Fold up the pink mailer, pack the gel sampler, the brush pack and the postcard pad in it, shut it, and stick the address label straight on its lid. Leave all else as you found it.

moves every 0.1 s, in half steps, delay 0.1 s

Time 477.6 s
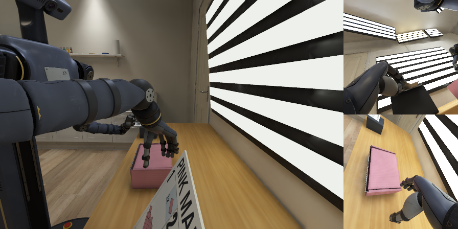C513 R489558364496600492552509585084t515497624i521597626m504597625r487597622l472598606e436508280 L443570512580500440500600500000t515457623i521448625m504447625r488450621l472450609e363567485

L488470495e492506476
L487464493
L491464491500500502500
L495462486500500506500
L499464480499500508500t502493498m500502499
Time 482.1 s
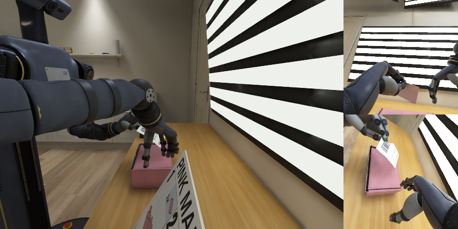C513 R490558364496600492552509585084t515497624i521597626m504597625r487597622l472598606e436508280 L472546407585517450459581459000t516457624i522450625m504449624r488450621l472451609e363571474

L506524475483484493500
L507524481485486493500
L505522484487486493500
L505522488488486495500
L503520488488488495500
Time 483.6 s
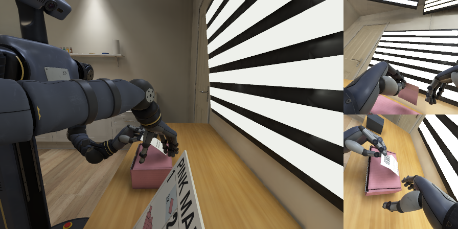C513 R489558364496600492552509585077t557524622i523618618m504614624r487606621l472597606e436508280 L474554400594500467477574436000t516457624i522450625m504449624r488450621l472451609e371574460

Rt481553467m501518487r497521487l491519484
Rt486521486i501505494m500509492r498509493
Rt496501500i501498502m500498502r499500500l498504495
Rt497492510i502491509m500460520r501480512l500496503
Rt489486516i502478518m501407508r505427512l505461515
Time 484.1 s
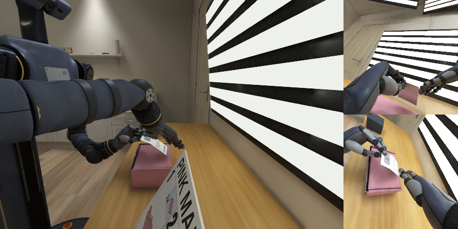C513 R489558364496600492552509585030t561599577i527641599m504648608r483638604l461618591e436508280 L474554400594500467477574436000t516457624i522450625m504449624r488450621l472451609e371574460

Rt479483516i502475518m501398462r507401475l514426496
Rt475485509i501481512m501433443r506424442l515427463
Rt484491503m500479455r503468448l505458451
Rt492498499i499493504r501497476l505492465
Rt499497501m500500493r500500493l504501490
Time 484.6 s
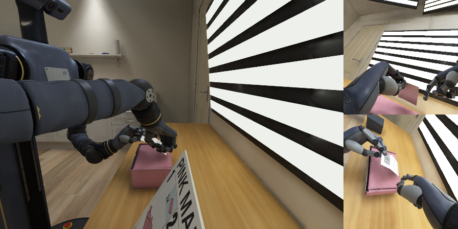C513 R489558364496600492552509585000t534580594i529615619m505540570r490536564l476536562e436508280 L474554400594500467477574436000t516457624i522450625m504449624r488450621l472451609e371574460

Rm500501495r500501495l502501495
R502502506500496500500t500498501 L500502498
R505504512500494500500l500500498 L500506496500498500500
R509508515500492500500r500501499l500500499 L502510496500494500500
R511510517500490500500 L504512496500494500500
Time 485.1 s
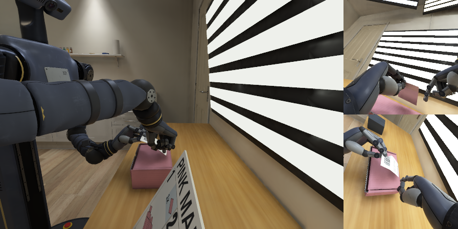C513 R490558365496600492550509586000t533578595i528610622m505541564r490537559l478537555e437508281 L474555400595500467478574436000t516457624i522450625m504449624r488450621l472451609e371574459

R509508519500490500500 L504512494500494500500
R509508519500492500500 L502512494500494500500
R509508515500492500500 L502510496
R507506514500494500500 L502508496500496500500
R505502508500496500500 L502506498
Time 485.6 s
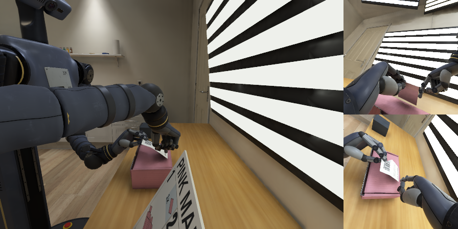C513 R493561370496600492542509590000t533578595i528610622m505541564r490538558l478537554e442510286 L475558398596500473481574435000t516457624i522450625m504449624r488450621l472451609e372574455

hold
R500500500
hold
R500500502
R499500508 L500502500
R499502518 L500504500
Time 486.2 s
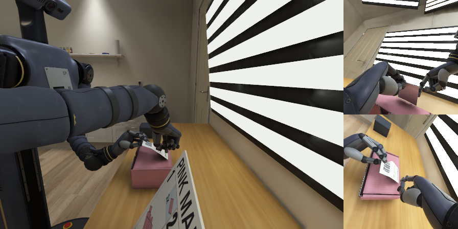C513 R493561371496600492541509591000t533578595i528610622m505541564r490538558l478537554e442510287 L475559398596500474482574435000t516457624i522450625m504449624r488450621l472451609e372574454

R498506524 L500506500500498500500
R496508526 L500508500
R496512524 L498510498
R496514522 L496508498
R495516520 L496508498
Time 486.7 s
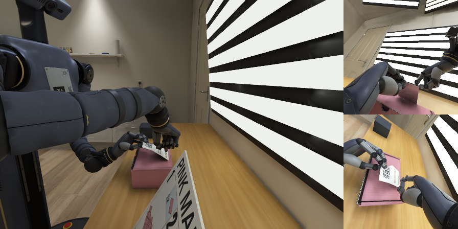C513 R493563377496600492541509591000t533578595i528610622m505541564r490538558l478537554e445512290 L475561398597500475483574435000t516457624i522450625m504449624r488450621l472451609e372575454

R495514516 L496506500
R497510510 L498504500
hold
L500500500
hold
